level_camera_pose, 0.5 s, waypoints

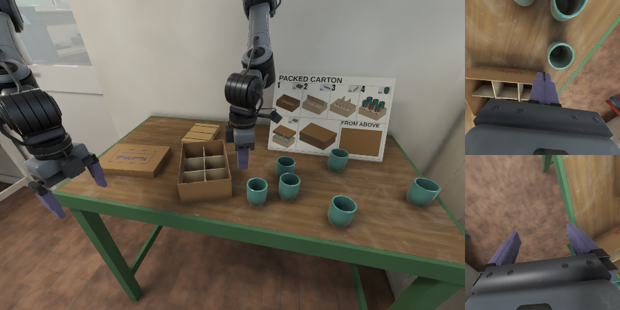R -361 352 355, 0 100 0, 42 0 91, 94. L 21 364 485, 0 100 0, 6 0 -100, 4. Base. Camera 484, -1 57 82, 100 2 0
R410588339500600500542500591094 L505591371500600500506500400004 B500500500

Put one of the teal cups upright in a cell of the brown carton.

L516596363500600500504500400007
